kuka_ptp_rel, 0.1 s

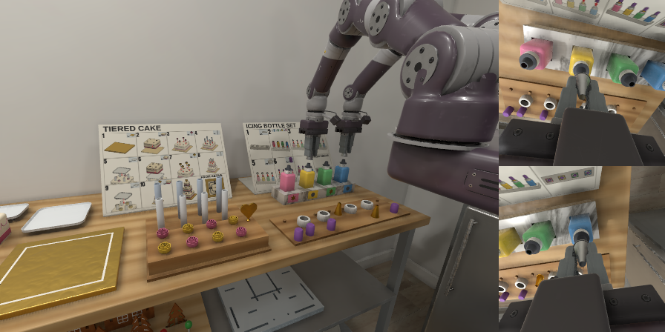R joints -7 48 13 78 0 42 6, 538 -128 175, 0 0 -100, 3 -100 0, 18. L joints -16 53 4 80 0 42 18, 531 51 176, 0 0 -100, 2 -100 0, 18. Torso joints 841. Base. Camera -160 608 376, 87 -39 -29, -40 -92 3

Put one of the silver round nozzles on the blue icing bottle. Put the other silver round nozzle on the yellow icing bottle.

R: PTP_REL {A1 0.00, A2 0.84, A3 0.26, A4 -0.45, A5 -0.01, A6 -0.66, A7 0.01}
R: GRIP(0.0)
L: PTP_REL {A1 0.07, A2 0.79, A3 0.28, A4 -0.41, A5 0.00, A6 -0.66, A7 -0.06}
L: GRIP(0.0)
